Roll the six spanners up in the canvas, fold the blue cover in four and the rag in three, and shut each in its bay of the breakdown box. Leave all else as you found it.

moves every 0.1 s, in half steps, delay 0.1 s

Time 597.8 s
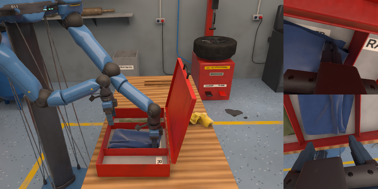C528 R452670499511599499501499400080e368628493 L508705484499600500498500400004e454607527

R500520432497478500500
R498522433497480500500
R498520438497482500500
R498514448497484500500
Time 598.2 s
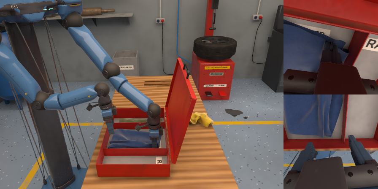C528 R452675483511599500518497402080e367628487 L508705484499600500498500400004e454607527

R498508461500488500500
R500504480500494500500
hold
hold
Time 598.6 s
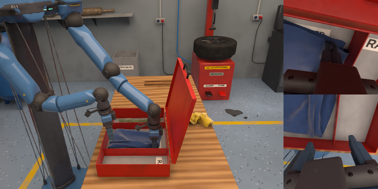C528 R452676478511599500524497403080e367628485 L508705484499600500498500400004e454607527

hold
hold
L501504494498500494500
L501508492497500487500
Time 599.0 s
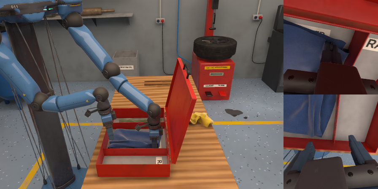C528 R452676478511599500523497403080e367628485 L509705483500600500498500400004e454607527

L499508493496500485500
L498506494496500488514
L499504496499500493513
L499504496500500497519
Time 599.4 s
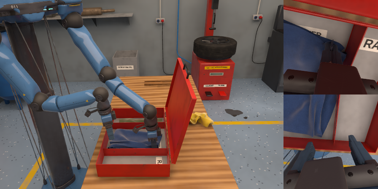C528 R452676478512599500523497403080e367628485 L508706482509600498497498400004e447614530

hold
L499504496500500500526
hold
L499498496500500500518
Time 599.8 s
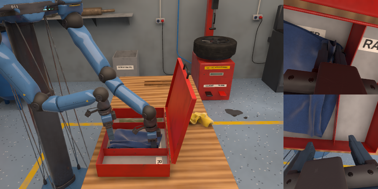C528 R452676478511599500523497403080e367628485 L508707481510600498497498400030e447613529

hold
L500498497
L500498497
L500496497
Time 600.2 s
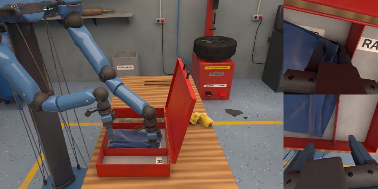C528 R452676478512599500523497403080e367628485 L508707480510600498497498400036e448612528

L500484503
L498466507500500503500
L494454512
L491448515501500504507
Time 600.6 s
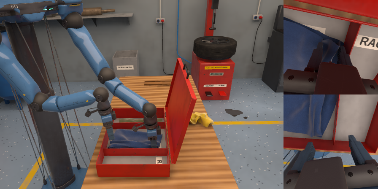C528 R452676478511599500523497403080e367628485 L508700481508600498497498400036e444617532

L484442522502500506500
L481438528502500506524
L482444529
L485454527502500503519
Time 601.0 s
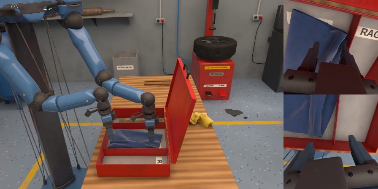C528 R452676478511599500523497403080e367628485 L504687487505600498497498400060e439623538

L489466521504500505500
L493474513
L495486506
hold
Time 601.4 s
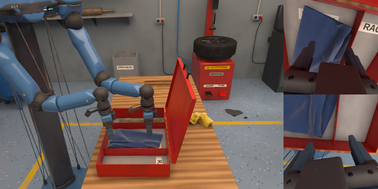C528 R452676478511599500523497403080e367628485 L502681490503600499497500400070e437624540

hold
L503512508498500501491
L505526516500500503477
L507536522
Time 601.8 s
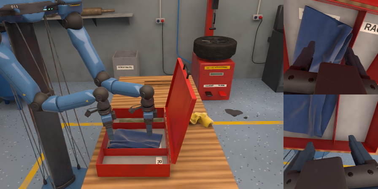C528 R452676478512599500523497403080e367628485 L503683491502600499497499400070e437624540

L508542524500500500460
L510550523498500501500
L513556520500500503500
L509556518
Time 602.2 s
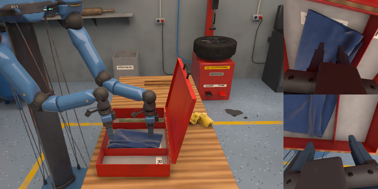C528 R452676478512599500523497403080e367628485 L505696497500600499497499400030e440624542

L503550513
L501542507500500500500
L499534506
L500522503
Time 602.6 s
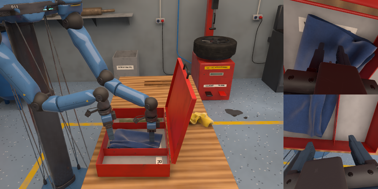C528 R452676478511599500523497403080e367628485 L506705499500600500497500400030e441623542

L501514502500500500500
L500506500
hold
hold
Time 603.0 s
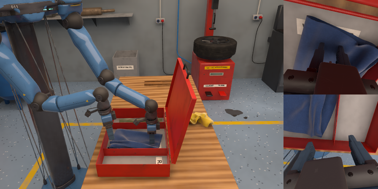C528 R452676478511599500523497403080e367628485 L506708499500600500497500400030e443622541

hold
L499500506
L499500511
L499500516
L499500518
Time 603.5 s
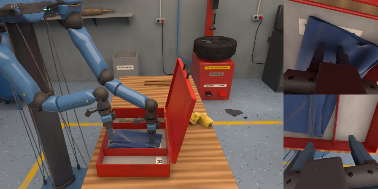C528 R452676478511599500523497403080e367628485 L506708501500600500497500400030e442622542

L498500524
L498498527
L498498524
L498500517
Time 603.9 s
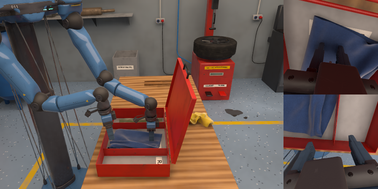C528 R452676478511599500523497403080e367628485 L505708506500600500497500400030e440625545

L498500514
L499500511
L499500506
hold
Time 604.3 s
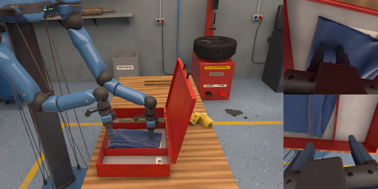C528 R452676478511599500523497403080e367628485 L505708509500600500497500400030e438626547

hold
L500500500
hold
L500502500
L500504500
L500504500
L500504503
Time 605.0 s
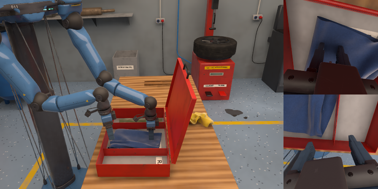C528 R452676478512599500523497403080e367628485 L505708509500600500497500400030e438626547

L499504508
L497502515
R500500500 L496502518
L496502518
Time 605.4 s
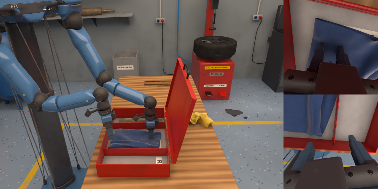C528 R452676478512599500523497403080e367628485 L505708511500600500497500400030e438626548

L496504518
L497504515
L498504514
L499504511
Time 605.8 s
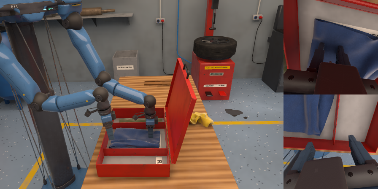C528 R452676478512599500523497403080e367628485 L504709514500600499497499400030e436628550

hold
hold
hold
L497484500500500500505
L496464495
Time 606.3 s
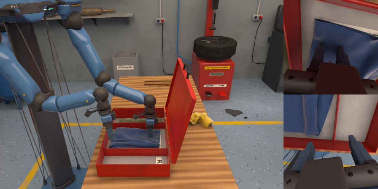C528 R452676478512599500523497403080e367628485 L504709515500600499497499400030e436628550

L500450480
L502448460500500500509
L501452443500500497500
L497458431500500497503
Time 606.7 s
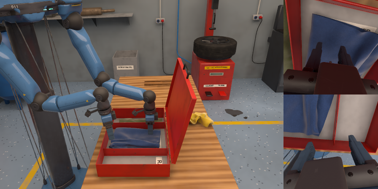C528 R452676478511599500523497403080e367628485 L504698509501600499497499400039e435627548

L499468430
L499478437499500498500
L499486450
L496490462
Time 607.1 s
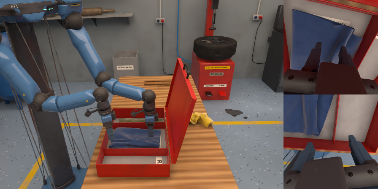C528 R452676478511599500523497403080e367628485 L504691494502600499497499400042e438624541

L497494480500500500500
L498498494500500500505
hold
hold
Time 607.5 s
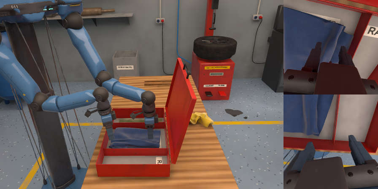C528 R452676478511599500523497403080e367628485 L504690490502600499497499400042e439623539

hold
L501500502500500500505
L500500500500500500497
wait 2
L500498500500500500507
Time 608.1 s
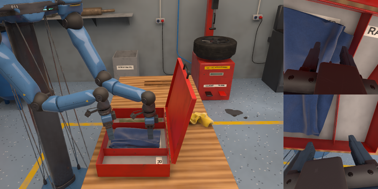C528 R452676478511599500523497403080e367628485 L504691490502600499497499400047e439623539

hold
L501500502500500500514
L502510503500500500508
L504518505500500500523
L505524506
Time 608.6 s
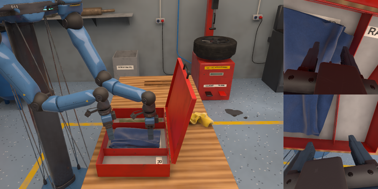C528 R452676478511599500523497403080e367628485 L504691491502600499497499400058e439623539

L505530506500500503516
L504534505
L502536503501500502500
L500530500501500502500
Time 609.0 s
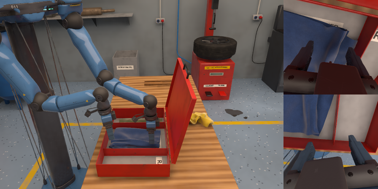C528 R452676478511599500523497403080e367628485 L505699492500600499497499400076e442621538

L498524501
L498518501498500501500
L500512500498500501490
L499504506
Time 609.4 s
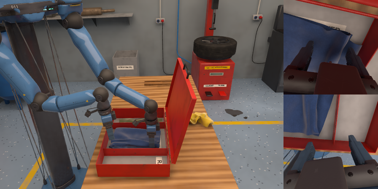C528 R452676478511599500523497403080e367628485 L505704492499600500497500400076e444620537

L500500510500500500480
L499500511
L501498512500500500487
L500498513
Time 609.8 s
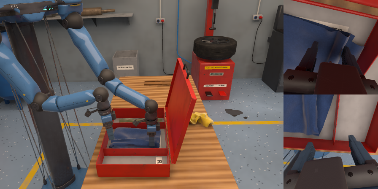C528 R452676478511599500523497403080e367628485 L505705494499600499497499400056e443620538

L500498510
L499500506
hold
hold
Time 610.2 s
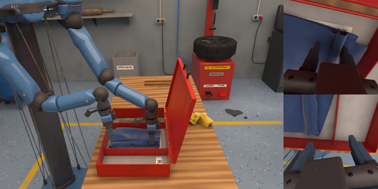C528 R452676478511599500523497403080e367628485 L505705496499600499497499400048e443621539

L499506498
L497514500
L497516500
L499512498
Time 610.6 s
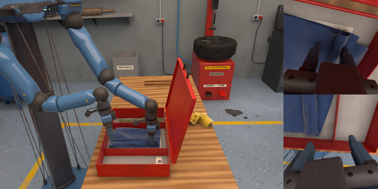C528 R452676478511599500523497403080e367628485 L505707496499600499497499400048e444620539

L500508500
hold
hold
hold
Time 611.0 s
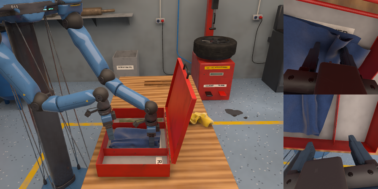C528 R452676478512599500523497403080e367628485 L505708496499600499497499400048e444620538

L499502498500500500506
L499502496500500500513
L499500493
L498500491500500500521
L498500491
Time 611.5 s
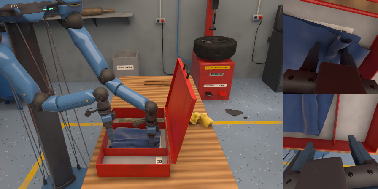C528 R452676478511599500523497403080e367628485 L505708495499600499497499400053e444620538

L501500492500500500510
L501500492
L498500491
hold
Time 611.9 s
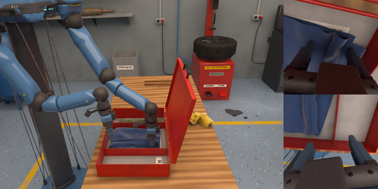C528 R452676478511599500523497403080e367628485 L505708492499600499497499400078e445618536

L500500497
hold
hold
hold
